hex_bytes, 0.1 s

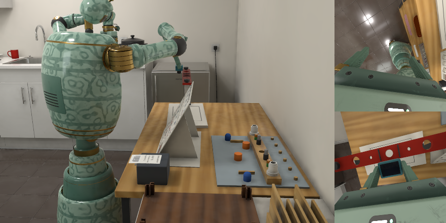R 63 310 1954, 34 94 -2, -4 0 -100, 57. L -349 241 2090, 0 100 0, 71 0 -70, 110. Base. Camera 609, 0 28 96, 100 2 0

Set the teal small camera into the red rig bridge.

875808829800800800921800800800800800800000800800800
